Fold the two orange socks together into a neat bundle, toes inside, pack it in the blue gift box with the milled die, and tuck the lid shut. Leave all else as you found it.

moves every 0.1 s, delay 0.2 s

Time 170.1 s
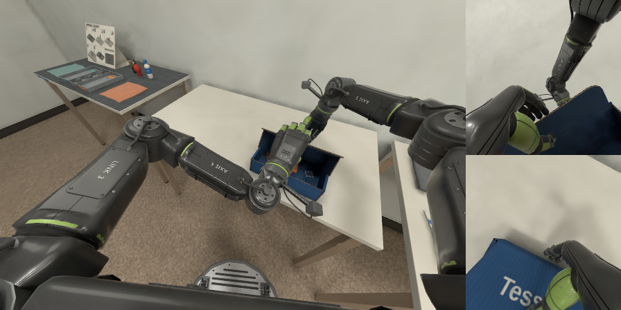C548 R567608370447574459542565563096t515491623i521606624m504606625r488607622l472605602e594545298 L549578333548550572472587459031t515478624i521433626m504431625r488431622l472432609e450562319 E505548

Lt500495500i500506500m500505500r500506500l500505500
Lt500495500i500506500m500505500r500506500l501505500
Lt500495500i500507500m500505500r500506500l501505500
Lt499495500i500507500m500505500r500506500l500505500
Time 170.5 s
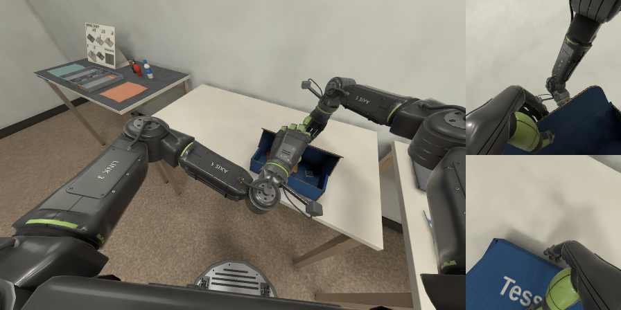C548 R567608370447574459542565563096t516491623i521606624m504606625r488607622l472605602e594545298 L549578333548550572472587459018t515472625i521441626m504438625r488438622l472438609e450562319 E505548

Lt499495500m500506500r500506500l500504500
Lt500495500i500502499m500506500r500506500l500504500
Lt500494500i500501499m500506500
Lt500494500
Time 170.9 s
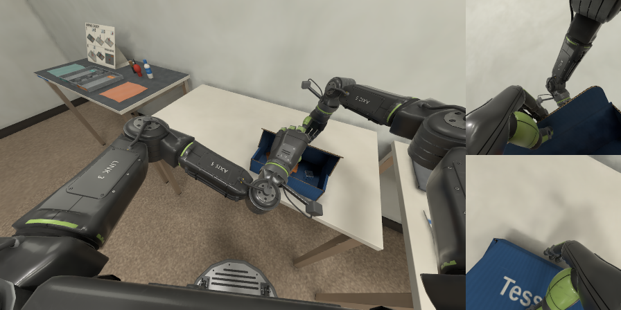C548 R567608370447574459542565564096t515491623i521606624m504606625r488607622l472605602e594545298 L549578333548550572472587459006t515466625i521447626m504444626r487445622l472444609e450561319 E505548

Lt501492497i500506498m500501499r500505499l500505500
Lt502484493i499510496m500502497
Lt503477490i498514494m500504496r501504498
Li498511496r501504498l501501500
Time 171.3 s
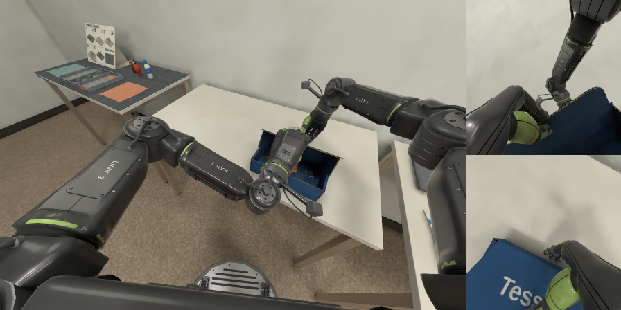C548 R567609370447574459542565564096t515491623i521606624m504606625r488607622l472605602e594545298 L549578333548550572472587459000t515464625i521449626m504449626r487449622l472448609e450561320 E505548

Li500510496m500502499r501503499l501501500
Lt503477491r500502499
hold
hold
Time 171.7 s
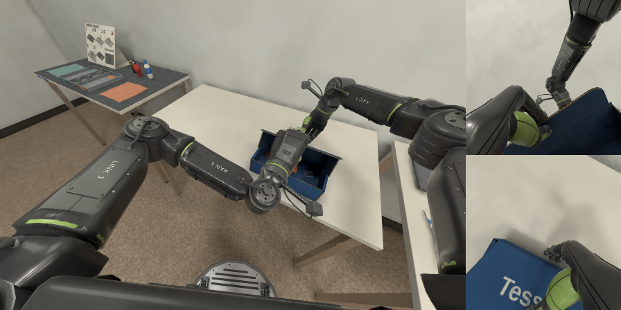C548 R567609370447574459542565564096t516491623i521606624m504606625r488607622l472605602e594545298 L549578333548550572472587459000t514464624i519451625m504450623r487451622l472450610e450561320 E505548

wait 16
Lm501502500r501503499l501503499
hold
hold
hold
hold
hold
hold
hold
hold
hold
hold
hold
Li499510496
hold
hold
L499501498501500499500
L498503497503500498500
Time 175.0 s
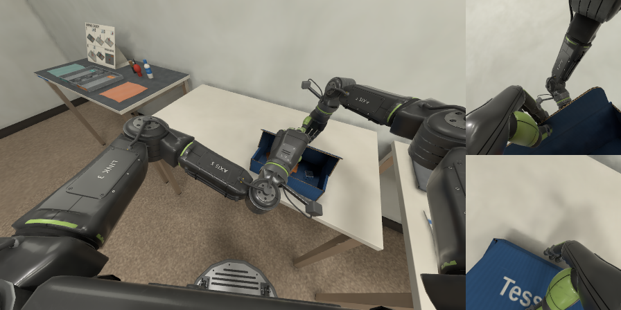C548 R567609370447574459542565564096t515491623i521606624m504606625r488607622l472605602e594545298 L549578333548550572472587459000t515464624i521451625m505450624r487451622l472450610e450561319 E505548

L498505496504500497500
Rt500498500 L498507496505500496500
Rt500496500 L498509497505500495500
L497510498505500495500
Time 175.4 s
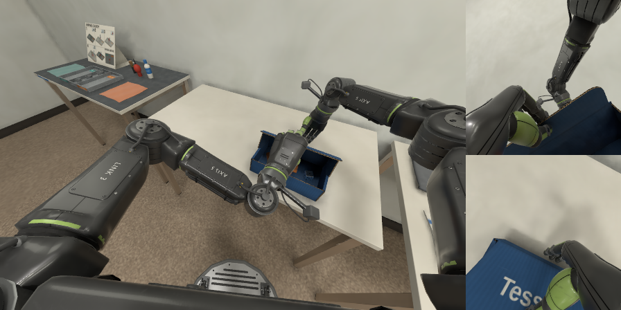C548 R567609370447575459542565564096t515492623i521606624m504606625r488607622l472605602e595545298 L549579333549546574473589462000t515464624i521451625m505450624r487451622l472450610e450563319 E505548

L497511498505500496500e502509498
L497512498505499496500
L498513498506499495500i499509496m500502498r501504498l502503498
L499514499506500495500e500520495
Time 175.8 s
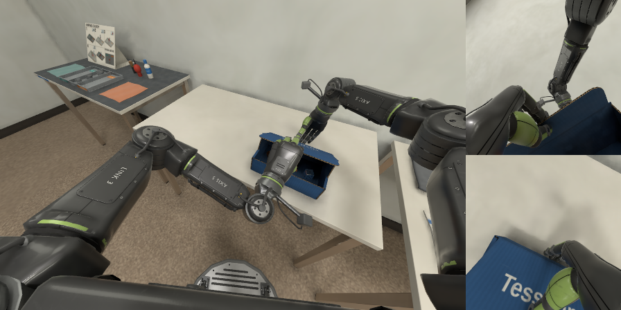C548 R567609370447575459542565564096t515488623i521606624m504606625r488607622l472605602e594545298 L548584332552537577479593470000t515464624i521451625m505450625r487451622l472450610e450568318 E505548

L499514500505500496500e499523493
Rm500499500 L499515501505500496500e499522493
Rr500497500 L499515502505500496500e500520493
Ri500499500m500496501r499496501 L500515503505500496500e500521492
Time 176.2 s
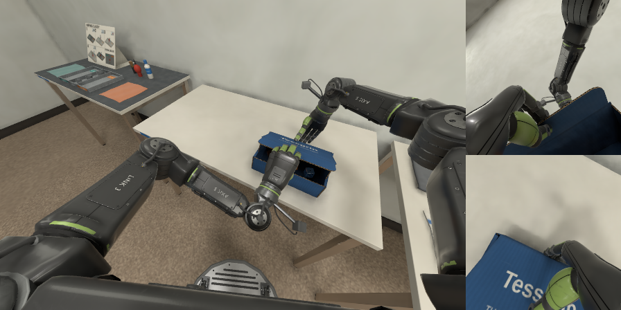C548 R568609371448575460542564564096t515488623i521606624m504609625r488610621l472605602e594545299 L548589331554527580484596478000t515463624i522451625m504450624r488451622l473450609e451576317 E505548

Rm500494502r499494501 L501513504505500496500e501519492
Ri500497501m500492502r499492502 L501512506504500496500e502517492
Rm500491502r499491503 L502510507503500497500
Ri500495502m500489502r499490503 L502508507502499497500
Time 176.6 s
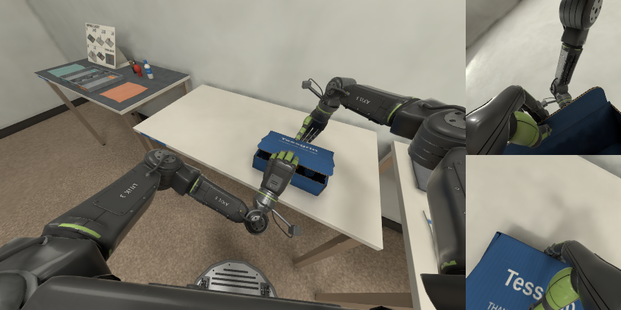C548 R568608371448576460543563565096t515488623i521609623m504612624r488612619l472605602e595545299 L548594331555517581489598486000t515463624i522450625m504450624r488451622l473450609e451583314 E505548

Rm500488502r499488504 Li498513495m500503499r500503498l500501500
Ri499493502m499486503r499487504
Rm499485503r499486504
Ri499493502m499485503r499485504
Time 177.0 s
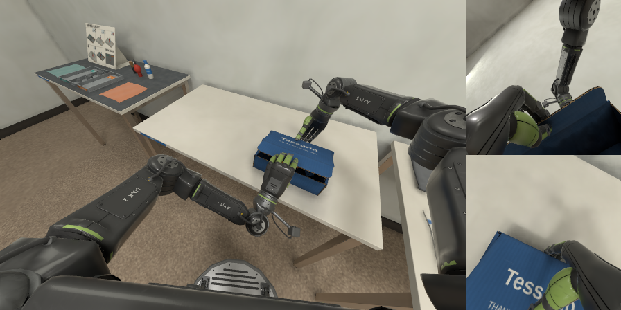C548 R569609372448576461543562565096t515488623i522609623m505612624r488612619l472605602e595545299 L548596331555513582492599489000t515462624i524450626m504449624r487450622l473450609e452587312 E505548

Rm500484503r499485504
Ri500493502m500484503r499484504
Rm500483503
Ri500493502r499483504
Ri499492502m500482502
Ri499491503r500483504
Ri499489503m499482502r500483504
Ri499488503m499482502r500483504
